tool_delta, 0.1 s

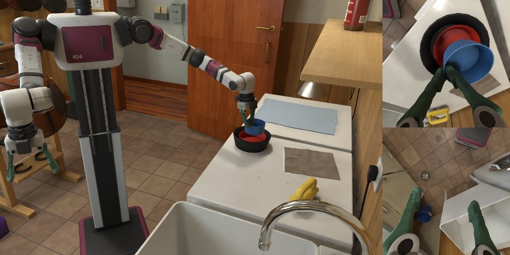R -440 503 718, 0 100 0, 94 0 35, 100. L 273 625 1279, 15 98 -10, 76 -5 64, 1. Camera 1594, 0 45 89, 100 -1 0

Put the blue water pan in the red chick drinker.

R500501500 L506501524500500500499
